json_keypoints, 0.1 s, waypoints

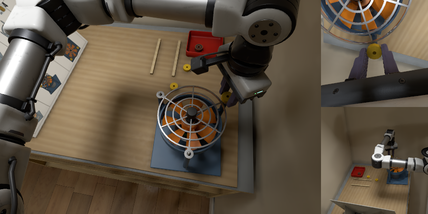R 505 -383 190, 0 0 -100, 94 35 0, 26. Base. Camera 274 -255 605, 44 7 -90, 2 -100 -6
{"arm": {"points": [505.2, -382.8, 310.3, 483.9, -391.0, 190.3, 527.0, -374.8, 190.3]}, "base": [0.0, 0.0, 0.000]}

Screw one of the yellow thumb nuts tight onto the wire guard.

{"arm": {"points": [504.7, -382.0, 309.8, 478.2, -388.2, 189.8, 531.9, -376.1, 189.9]}, "base": [0.5, -0.6, 0.000]}
